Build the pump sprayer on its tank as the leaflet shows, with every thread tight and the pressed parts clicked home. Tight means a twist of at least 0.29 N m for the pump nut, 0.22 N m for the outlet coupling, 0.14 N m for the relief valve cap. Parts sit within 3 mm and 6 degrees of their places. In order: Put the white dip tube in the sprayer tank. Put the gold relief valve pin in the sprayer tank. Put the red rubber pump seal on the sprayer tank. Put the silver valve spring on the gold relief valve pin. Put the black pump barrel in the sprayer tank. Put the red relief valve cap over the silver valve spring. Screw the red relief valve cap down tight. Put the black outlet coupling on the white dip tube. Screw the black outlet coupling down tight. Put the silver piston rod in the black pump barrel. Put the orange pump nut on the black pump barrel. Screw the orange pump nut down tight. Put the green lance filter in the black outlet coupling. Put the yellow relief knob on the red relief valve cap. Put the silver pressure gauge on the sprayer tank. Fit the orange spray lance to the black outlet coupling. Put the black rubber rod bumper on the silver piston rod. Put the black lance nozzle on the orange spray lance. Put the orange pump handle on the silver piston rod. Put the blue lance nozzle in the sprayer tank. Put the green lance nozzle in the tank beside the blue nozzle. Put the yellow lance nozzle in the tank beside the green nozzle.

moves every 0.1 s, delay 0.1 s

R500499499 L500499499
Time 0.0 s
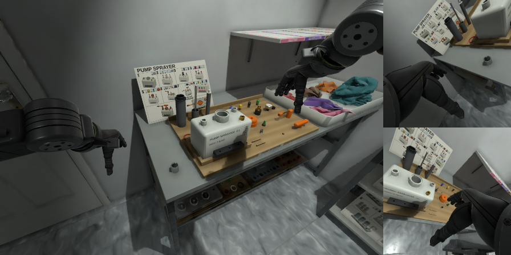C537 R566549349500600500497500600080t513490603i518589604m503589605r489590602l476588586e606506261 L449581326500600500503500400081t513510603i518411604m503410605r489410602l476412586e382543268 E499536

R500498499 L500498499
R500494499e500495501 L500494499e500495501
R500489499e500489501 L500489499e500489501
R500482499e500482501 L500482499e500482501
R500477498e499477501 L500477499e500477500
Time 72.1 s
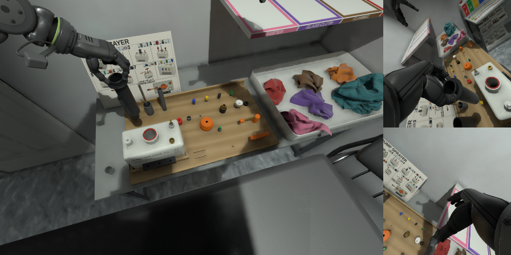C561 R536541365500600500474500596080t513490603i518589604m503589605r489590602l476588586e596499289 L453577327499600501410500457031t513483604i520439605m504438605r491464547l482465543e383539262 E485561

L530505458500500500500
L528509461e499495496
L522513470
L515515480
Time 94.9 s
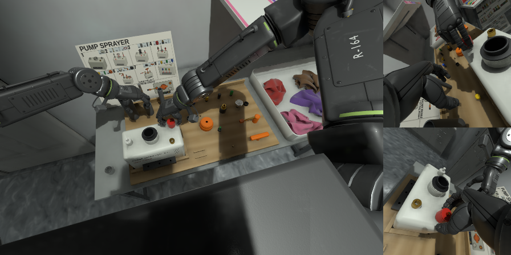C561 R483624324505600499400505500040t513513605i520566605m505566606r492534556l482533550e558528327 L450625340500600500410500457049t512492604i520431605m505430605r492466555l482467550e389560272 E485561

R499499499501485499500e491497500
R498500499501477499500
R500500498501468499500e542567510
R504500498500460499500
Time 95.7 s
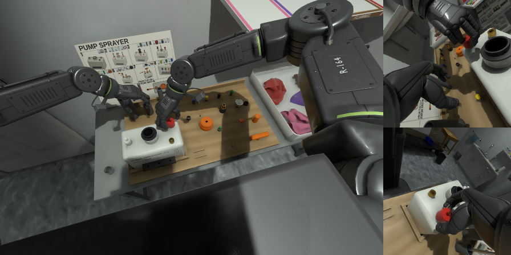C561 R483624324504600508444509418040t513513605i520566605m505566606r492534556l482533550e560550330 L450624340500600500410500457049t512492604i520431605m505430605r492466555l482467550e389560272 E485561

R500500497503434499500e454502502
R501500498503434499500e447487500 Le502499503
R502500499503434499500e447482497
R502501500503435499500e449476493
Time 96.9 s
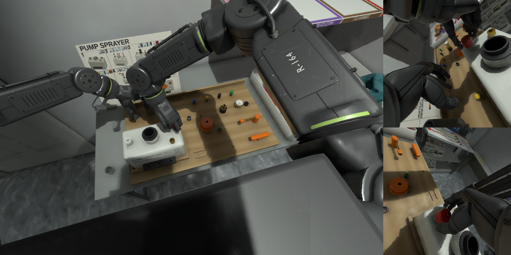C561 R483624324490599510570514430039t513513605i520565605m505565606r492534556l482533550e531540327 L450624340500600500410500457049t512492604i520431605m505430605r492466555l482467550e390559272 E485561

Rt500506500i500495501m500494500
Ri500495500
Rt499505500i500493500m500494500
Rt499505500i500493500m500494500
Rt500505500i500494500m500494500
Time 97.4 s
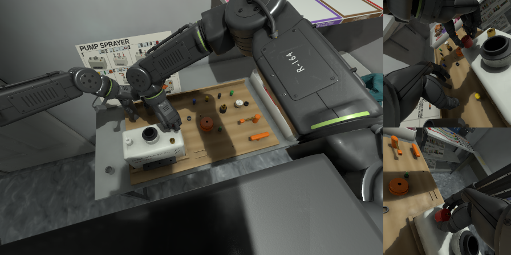C561 R483624324490599510570514430028t513518605i520559606m505559606r492534556l482533550e531540327 L450624340500600500410500457049t512492604i520431605m505430605r492466555l482467550e390559272 E485561

Rt500500499i500498499
Rt501508498i499495498m500497498r500500499
Rt501515496i499492498m500494497r500500497l501500498
Rt502521494i498490497m499492496
R501499500
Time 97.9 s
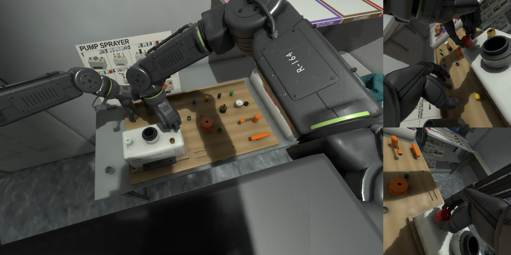C561 R483625324490599510570514430024t513520604i520556605m505556605r492534554l482533549e531540327 L450624340500600500410500457049t512492604i520431605m505430605r492466555l482467550e390559272 E485561

Rt502519495r500500498l501500498
R501499499500503500500m500491497r500500498
R500499499500513500500r500500498l500500498
R500500499500527500500
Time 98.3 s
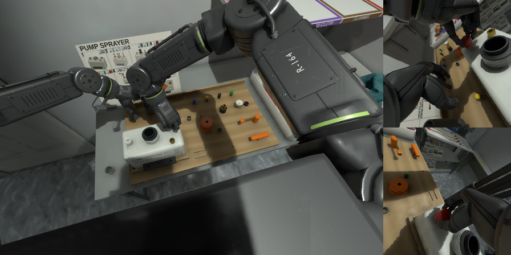C561 R483625324491599510567514427023t512520604i520556605m505556605r492533551l483533546e531540327 L450624340500600500410500457049t512492604i520431605m505430605r492466555l482467550e390559272 E485561

R500500498500545501500r500500498l500500498e519503505
R500500498500559501500
R500500499500567500500e538506507
R500500500500569500500r500501498l500501499
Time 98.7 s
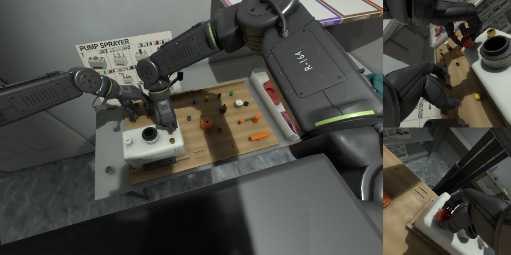C561 R482625324500599514501514401023t512520604i520556605m505556605r492533549l482533545e540541329 L450625340500600500410500457049t512492604i520431605m505430605r492466555l482467550e390559272 E485561

R500500500500570500500e545503503
R500500500500570501500
R500501500500570501500e533488498
R501500501500567501500r499501499l500501499e523479496
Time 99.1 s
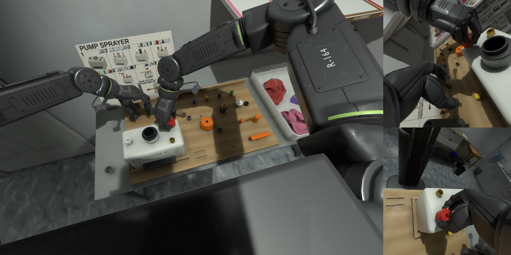C561 R482624324510599511433515427023t512520604i520556605m505556605r492534548l482534544e554539330 L450624340500600500410500457049t512492604i520431605m505430605r492466555l482467550e389559272 E485561

R501500500500552501500
R501500499500536501500
R501500499500524501500
R501500499500520500500
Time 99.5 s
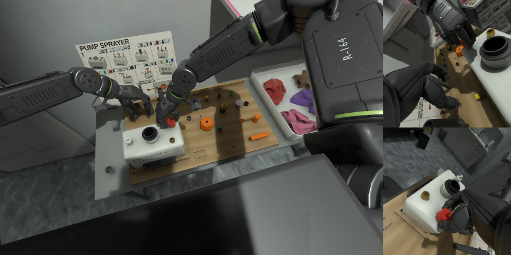C561 R482625325513599504405514471023t512521604i520556605m505556605r491535547l482535543e555530328 L450624340500600500410500457049t512492604i520431605m505430605r492466555l482467550e389559272 E485561

R501500499500519500500
R501500499500519499500e472472490
R502500500500519499500e478480492
R502501498500520499500
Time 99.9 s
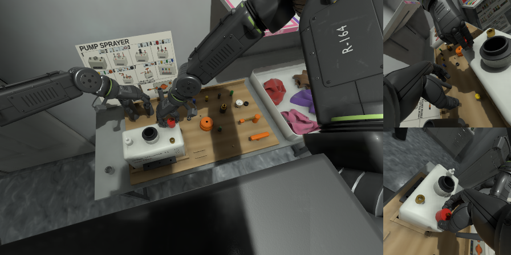C561 R482625325514599501401514493023t512521604i520556605m505556605r491535547l482535543e546521325 L450624340500600500410500457049t512492604i520431605m505430605r492466555l482467550e390559272 E485561

R501501498500523500500
R501501499500527500500
R502500501501529501500e539545512
R502500501501529500500
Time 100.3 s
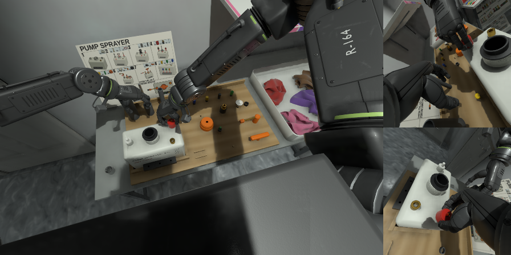C561 R482625324514599497404514522023t512521604i520556605m505556605r491535547l482535543e555530327 L450625340500600500410500457049t512492604i520431605m505430605r492466555l482467550e389559272 E485561

R502500501501537500500
R502500501500551500500
R502500501500563500500e492530505
R503500501500569500500e475520504
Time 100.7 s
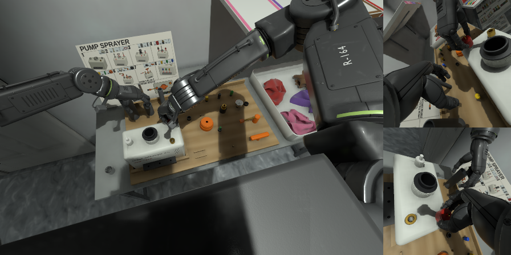C561 R482625325509599489437514576023t512521605i520556605m505556605r491535547l482535543e559541330 L450624340500600500410500457049t512492604i520431605m505430605r492466555l482467550e389559272 E485561

R503500500500570500500e456499501
R503500499500570499500e442480496
R503501499500570499500e439474492
R503500499501570499500e438472486
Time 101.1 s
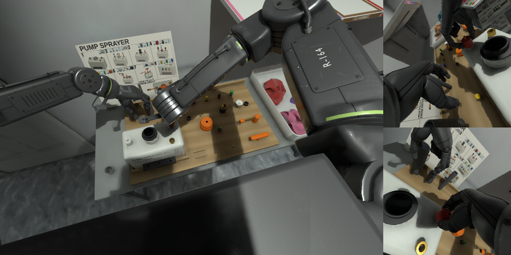C561 R482625325499599485505515599023t512520605i520556605m505556605r491535547l482535543e542538329 L450624340500600500410500457049t512492604i520431605m505430605r492466555l482467550e389559272 E485561

R503500498501567499500e448477485
R503500498500561498500e457483485
R502500498500546499500e470489488
R502500499500526499500
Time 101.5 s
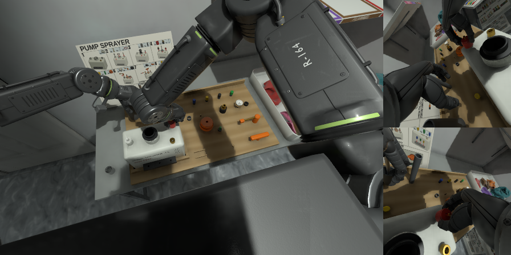C561 R483625325490599491573514567023t512520604i520556605m505556605r491535547l482535543e527531324 L450625340500600500410500457049t512492604i520431605m505430605r492466555l482467550e390559272 E485561

hold
hold
hold
Rt502513497i499493499m500494498r500501500
Rt500504499i500498499m500498499
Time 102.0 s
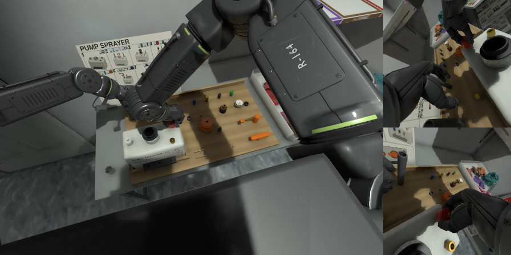C561 R483625325490599491576513564025t512519605i520557605m505557605r491535547l482535543e525530323 L450625340500600500410500457049t512492604i520431605m505430605r492466555l482467550e390559272 E485561

R502500498t500499500i500501500m500501500r500499500
Rt500499500i500502500m500502500r500499500
Rt500499500i500502500m500502500
Rt500498500i500502500m500503500
Rt500494500i500506500m500507500r500500501l500500501
Ri500508500m500507500r500499503
Rt501496500i500506500l500498504
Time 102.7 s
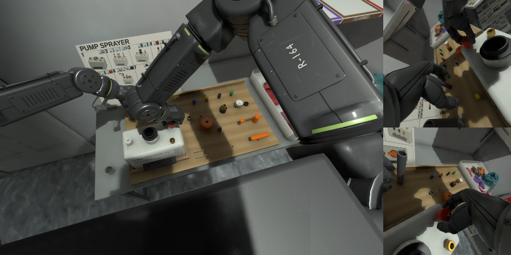C561 R483625325490599491576514564036t512514605i520563605m505563605r491534548l482535544e525530323 L450624340500600500410500457049t512492604i520431605m505430605r492466555l482467550e390559272 E485561

Rr500499505l500499503
Rr500500504l501499505
Rm501501500
R501499500500497500500r500501503l501499502
